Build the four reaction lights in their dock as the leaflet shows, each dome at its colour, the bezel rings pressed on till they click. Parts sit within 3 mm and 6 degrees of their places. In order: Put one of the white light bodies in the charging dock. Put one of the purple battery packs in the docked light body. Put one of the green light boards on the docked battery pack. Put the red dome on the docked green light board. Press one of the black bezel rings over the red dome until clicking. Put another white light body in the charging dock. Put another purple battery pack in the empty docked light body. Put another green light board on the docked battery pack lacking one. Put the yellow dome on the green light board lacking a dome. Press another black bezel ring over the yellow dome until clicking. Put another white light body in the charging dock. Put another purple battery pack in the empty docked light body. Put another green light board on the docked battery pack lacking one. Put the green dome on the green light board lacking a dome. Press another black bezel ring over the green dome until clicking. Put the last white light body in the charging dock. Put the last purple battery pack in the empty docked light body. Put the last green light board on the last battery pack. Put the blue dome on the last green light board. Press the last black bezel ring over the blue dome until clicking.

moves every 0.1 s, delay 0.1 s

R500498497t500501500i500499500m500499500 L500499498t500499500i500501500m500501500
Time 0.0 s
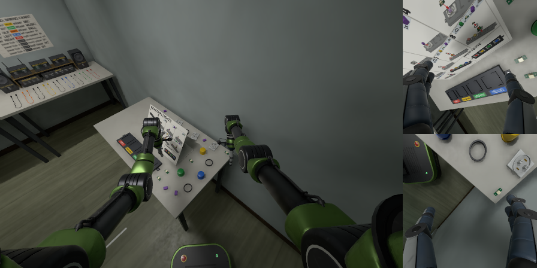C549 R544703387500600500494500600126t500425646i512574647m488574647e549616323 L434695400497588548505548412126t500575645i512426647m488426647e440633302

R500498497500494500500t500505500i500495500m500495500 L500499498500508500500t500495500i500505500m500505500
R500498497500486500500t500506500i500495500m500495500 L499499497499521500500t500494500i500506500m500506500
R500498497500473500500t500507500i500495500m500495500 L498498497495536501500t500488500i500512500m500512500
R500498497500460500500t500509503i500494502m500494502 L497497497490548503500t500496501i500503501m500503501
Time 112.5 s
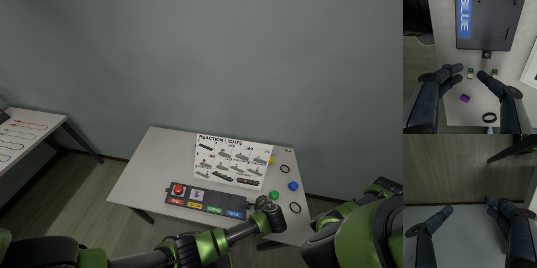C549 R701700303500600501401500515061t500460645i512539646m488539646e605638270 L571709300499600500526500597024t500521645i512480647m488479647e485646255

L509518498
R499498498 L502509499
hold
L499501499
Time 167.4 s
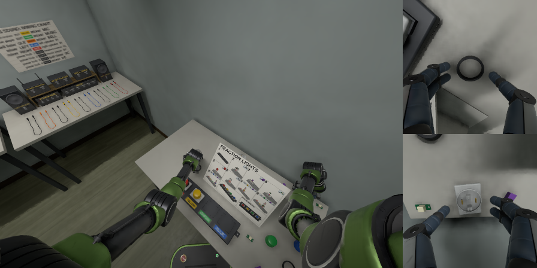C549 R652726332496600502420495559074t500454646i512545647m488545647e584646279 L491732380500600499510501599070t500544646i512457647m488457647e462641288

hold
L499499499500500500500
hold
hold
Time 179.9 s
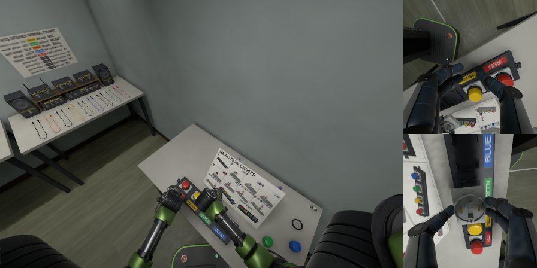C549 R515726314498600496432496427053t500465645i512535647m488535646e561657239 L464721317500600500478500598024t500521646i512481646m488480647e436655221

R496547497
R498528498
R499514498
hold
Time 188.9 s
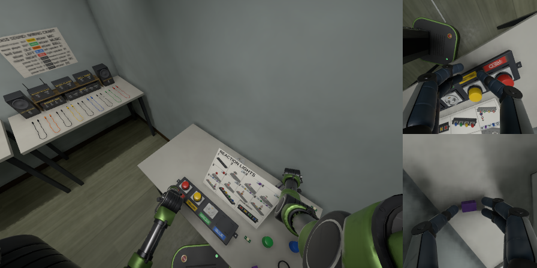C549 R634749349489599495412488454041t500470645i512529646m488529646e582645285 L464721317500600499478500598024t500521646i512481646m488480647e436655220

Rt500511500i500489500m500489500
Rt500504500i500497500m500497500
Rt500509497i500493498m500493498
Rt500514495i500489497m500489497
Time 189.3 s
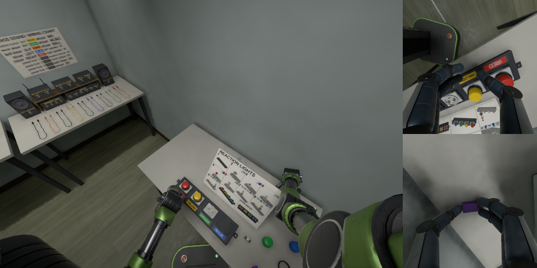C549 R634749349490599494412488453028t500477645i512523646m488523646e582644286 L464721317500600499478501598024t500521646i512481646m488480647e436655220

Rt500514495i500488497m500488497
R499497499
R499488499
R497477498
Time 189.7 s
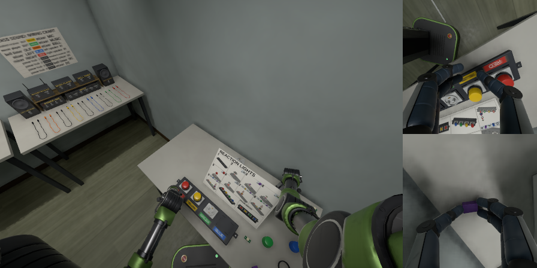C549 R634749349490599494412488453022t500481644i512520646m488520646e582644285 L464721317500600499478500598024t500521646i512481646m488480647e436655220

R494466497500499500500
R490461496500498500500
R486457496
R481454496500497500500
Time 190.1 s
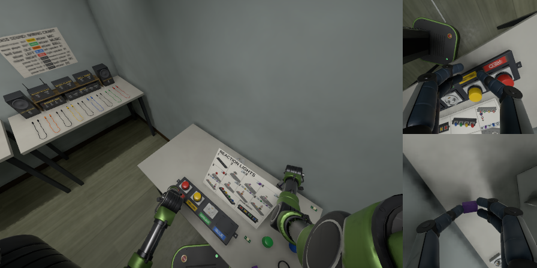C549 R632739348490599494413488452022t500481644i512520646m488520646e577648279 L464721317500600499478501598024t500521646i512481646m488480647e435655220

R472447497500496500500
R464440496500495501500
R457432495499494501500
R454428493499493501500
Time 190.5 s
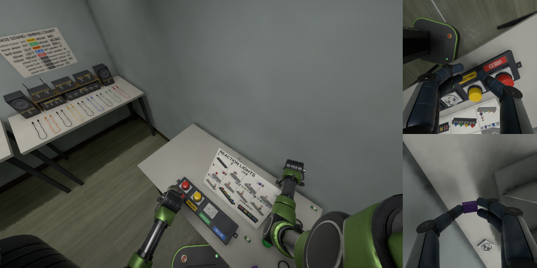C549 R625725348490599494415489449022t500481644i512520646m488520646e569653271 L464721317500600499478500598024t500521646i512481646m488480647e436655220

R454429493499493501500
R454433493499494501500
R457439493499494501500
R459445492499495501500
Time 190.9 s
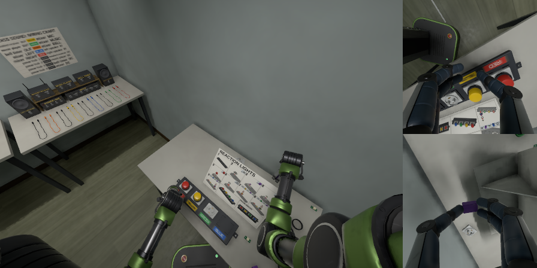C549 R609700346491599493419488443022t500481644i512520646m488520646e563655264 L464721317500600499478500598024t500521646i512481646m488480647e436655221

R460450491499495501500
R461455491500496501500
R460460490500496501500
R459467487500496501500
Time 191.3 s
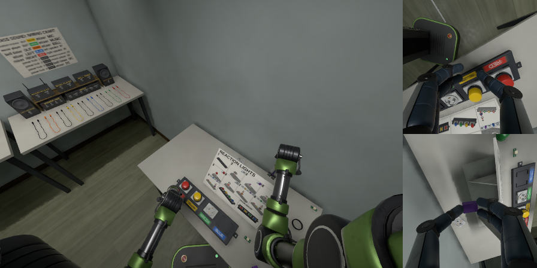C549 R597684343491599492422488438022t500481644i512520646m488520646e560656261 L464721317500600499478501598024t500521646i512481646m488480647e436655221

R455477483500496500500
R450487479500496500500
R449498478
R450507478500497500500
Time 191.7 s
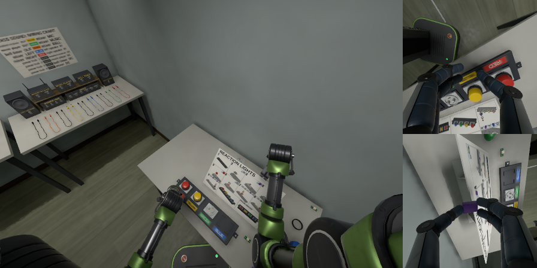C549 R582677338492599492425489435022t500481644i512520646m488520646e556657256 L464721317500600499478501598024t500521646i512481646m488480647e436655220

R451517478
R451526478500497501500
R447535479500497501500
R444543480500497501500
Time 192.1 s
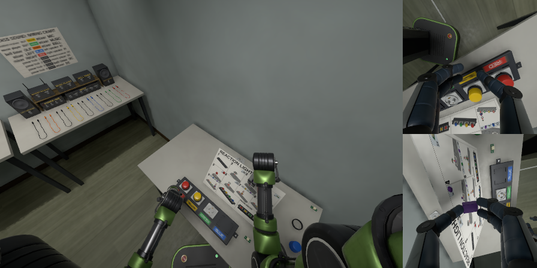C549 R566683332492599492427489433022t500481644i512520646m488520646e554657246 L464721317500600499478500598024t500521646i512481646m488480647e436655221

R440550479500497501500
R439555477500497501500
R437557475500497501500
R436558473500497501500
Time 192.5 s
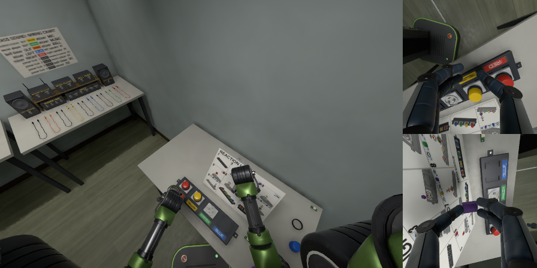C549 R547699325492599491429488430022t500481644i512520646m488520646e556657236 L464721317500600499478500598024t500521646i512481646m488480647e436655221

R437559473501497501500
R439559475501496501500
R442558477t500511497m500489497
R448555480500497501500
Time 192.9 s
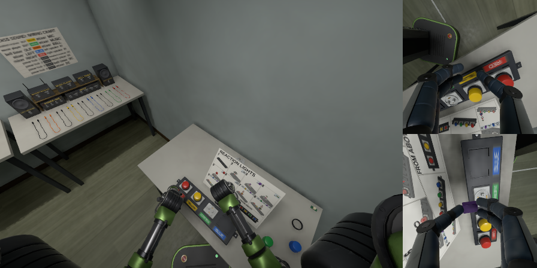C549 R527718317493599491432489428022t500481644i512520646m488520646e561656234 L464721317500600499478500598024t500521646i512481646m488480647e436655221

R461548485
R475538491
R487524495
hold
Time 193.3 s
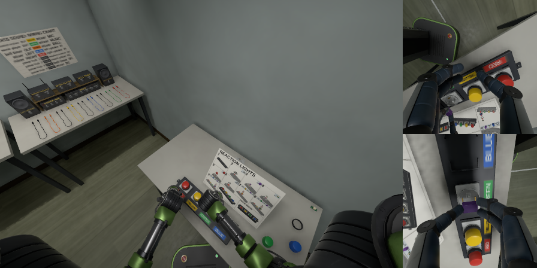C549 R515733313493599491433489426022t500481644i512520646m488520646e561657239 L464721317500600499478501598024t500521646i512481646m488480647e436655221

hold
R500501499
hold
hold
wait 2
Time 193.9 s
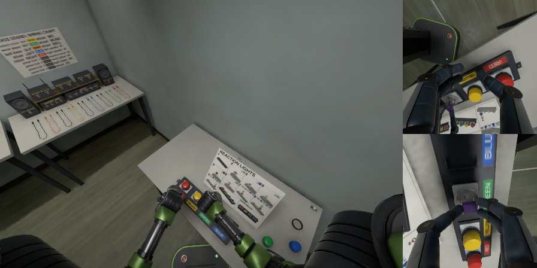C549 R514735312492599491433488426022t500480644i512520646m488520646e560657240 L464721317500600499478501598024t500521646i512481646m488480647e436655221

R501500499
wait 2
R502507501500499501500
R503513502499498502500
R503512502499498502500
hold
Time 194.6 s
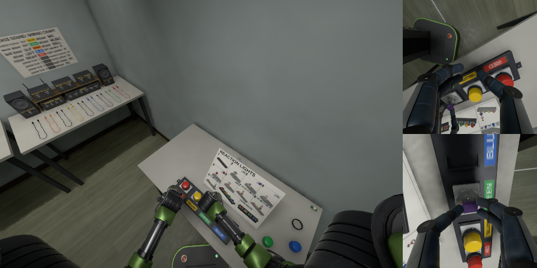C549 R514737313491599491434487426022t500480644i512520646m488520646e560657240 L464721317500600499478500598024t500521646i512481646m488480647e436655221

hold
hold
R500500499
hold
R500503499
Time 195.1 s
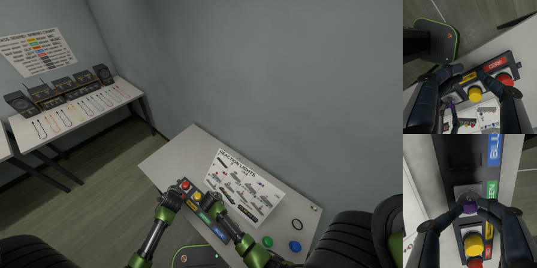C549 R515738313491599490435486425022t500480644i512520646m488520646e559657240 L464721317500600499478500598024t500521646i512481646m488480647e436655221

R499509498499500501500
R499511497498500502500
R499508498
hold
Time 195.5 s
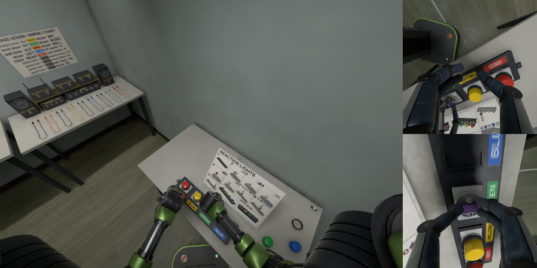C549 R514741313489599488435484425022t500480644i512520646m488520646e559657241 L464721317500600499478500598024t500521646i512481646m488480647e436655221

R500501499
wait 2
R500498499
R500496499t500508498i500493498m500492497
Rt500503499i500498499m500497499
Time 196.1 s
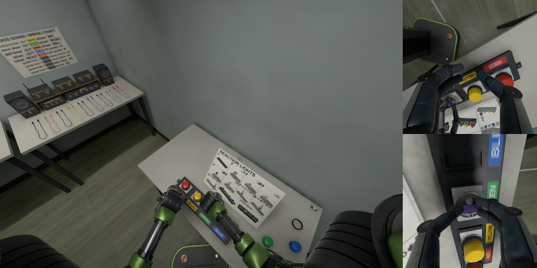C549 R514741313489599488435484425022t500480644i512519646m488520646e559657241 L464721317500600499478500598024t500521646i512481646m488480647e436655221

Rt500499500i500501500m500501500
Rt500498500i500502500m500502500
Rt500498500i500502500m500503500
Ri500502500m500502500
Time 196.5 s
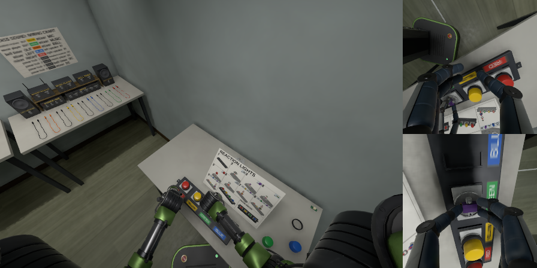C549 R514741313489599488435484425026t500478645i512521646m488521646e559657241 L464721317500600499478501598024t500521646i512481646m488480647e436655221

R501497500
R501486500t500499500m500501500
R501472500t500496500i500504500m500503500
R504452501500499500500m500503500
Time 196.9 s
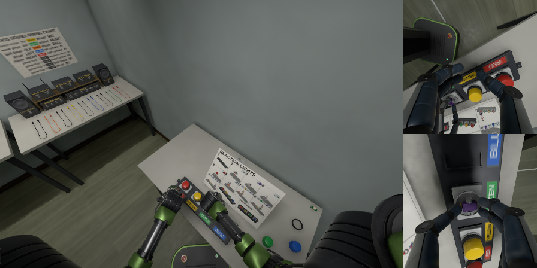C549 R514740313489599488435484425028t500477645i512523646m488523646e559657240 L464721317500600499478501598024t500521646i512481646m488480647e436655221

R509438502501498499500t500495500i500505500m500504500 L502499499
R518433504504495497500t500488501i500511501m500512501 L511499497501501500500
R527438506507492494500t500495500i500505500m500505500 L522498494
R532452508509491492500t500490500i500510500m500510500 L533498490500502500500
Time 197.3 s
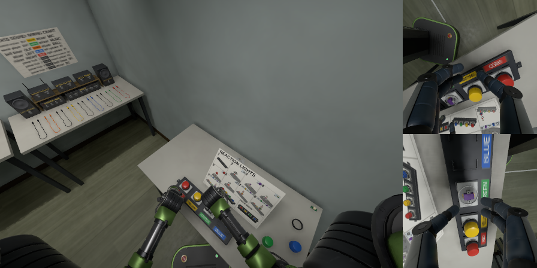C549 R517722314490599489437485424042t500470645i512529646m488529647e562656236 L465721317500600500479500598024t500521646i512481646m488480647e436655221

R534467509510491491500t500489500i500511500m500511500 L539499489500503500500
R533481509508491493500 L537500489
R529490509505492496500 L531500491
R521495506 L520500494500501499500
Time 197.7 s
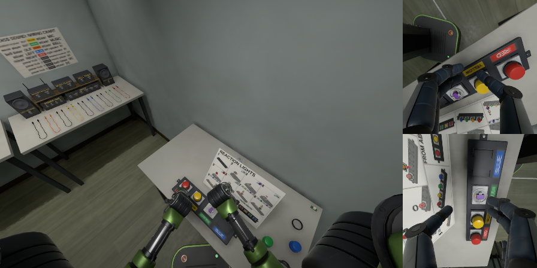C549 R527710317498600499444498417066t500458645i512541647m488541647e564655231 L476721315500600500481500598024t500521646i512481646m488480647e434655225

R511498503501497499500
hold
hold
hold
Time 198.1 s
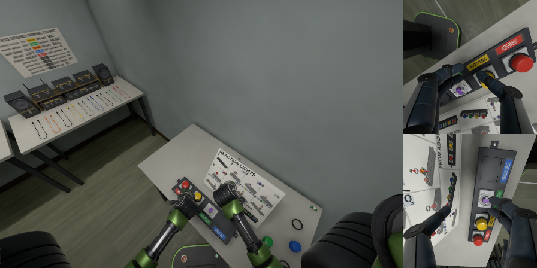C549 R532709319500600500448500414070t500456645i512543647m488543647e564655228 L481721313500600500482500598024t500521646i512481646m488480647e434656226

hold
B500500497
B502502490
B504504479
B506506467
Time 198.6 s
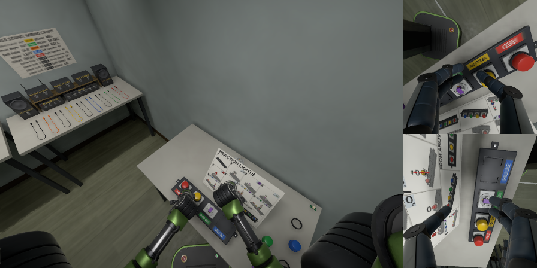C549 R532709319500600501448501414070t500456645i512543647m488543647e564655228 L481721313500600500482500598024t500521646i512481646m488480647e433656227

L499500500 B507508457
B509509448
B511510439
B512511432
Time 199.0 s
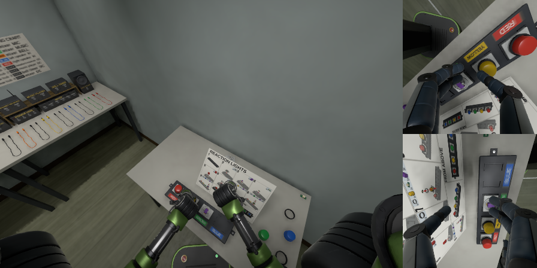C549 R532709319500600501448501414070t500456645i512543647m488543647e564655228 L481721313500600500482500598024t500521646i512481646m488480647e434656226

B513512428
B514513425
B514513423
B514513422
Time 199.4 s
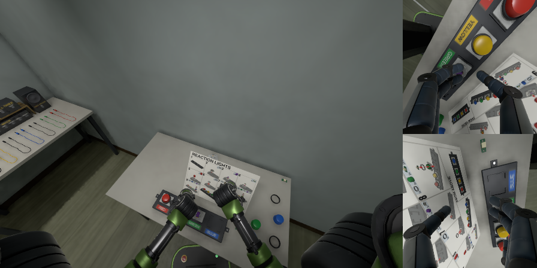C549 R532709319500600501448501414070t500456645i512543647m488543647e564655228 L481721313500600500482500598024t500521646i512481646m488480647e434656226

B513513424
B512512428
B512511434
B511510441
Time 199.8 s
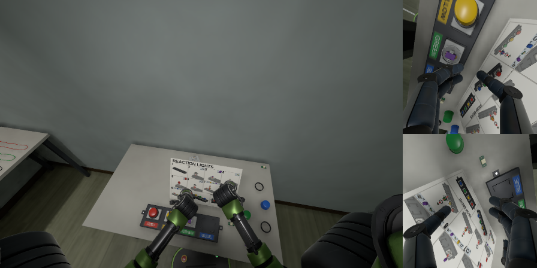C549 R533709319500600500448501414070t500456645i512543647m488543647e565655228 L481721313500600500482500598024t500521646i512481646m488480647e434656226

B509509448
B507507457
B506505468
B504504480
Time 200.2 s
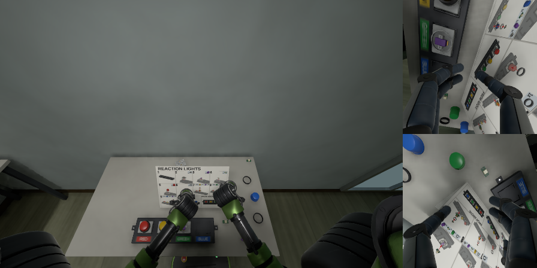C549 R533709319500600500448500414070t500456645i512543647m488543647e564655227 L481721313500600500482500598024t500521646i512481646m488480647e434656227

B501502491
hold
hold
hold
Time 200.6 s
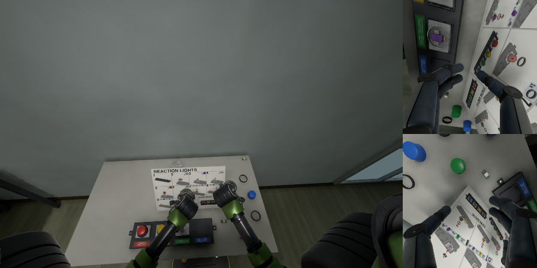C549 R533709319500600500448501414070t500456645i512543647m488543647e565655227 L481721313500600500482500598024t500521646i512481646m488480647e434656226

hold
hold
R509500511500504500500
R521501524500508500500
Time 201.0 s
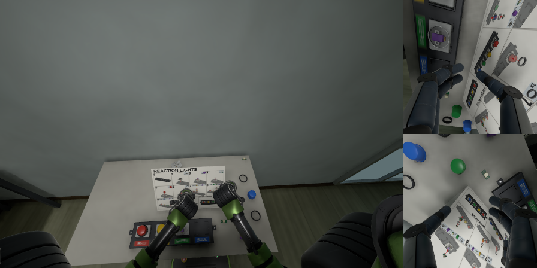C549 R532709319500600501448501414070t500456645i512543647m488543647e564655228 L481721313500600500482500598024t500521646i512481646m488480647e434656226

R536502541500513500500
R548504553500517500500 L502500499
R555509560500519500500 L511505496500501500500
R559514563500520500500 L524510493500502500500
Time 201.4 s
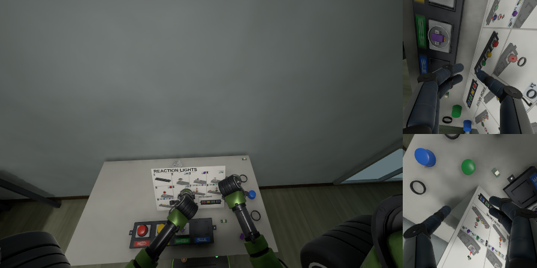C549 R542709330500600500439500421070t500456645i512543647m488543647e558656234 L481721313500600500482500598024t500521646i512481646m488480647e434656226

R560521563501521499500 L541517488500503500500
R560527561501520499500 L556523483500504500500
R556539558501519499500 L566527481500505500500
R550550552501517499500 L571529479500506500500
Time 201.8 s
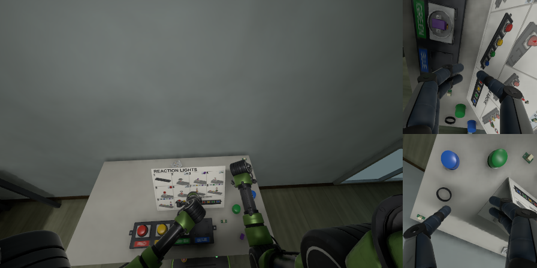C549 R560716350499600500422499437070t500456645i512543647m488543647e554657253 L492725310500600500485500599024t500521646i512481646m488480647e435656231

R539559540501513499500 L573530479500506499500
R526563528501509499500 L572529479500506499500
R515556515 L568527479500505499500
R507544506501503500500 L561524480500504499500
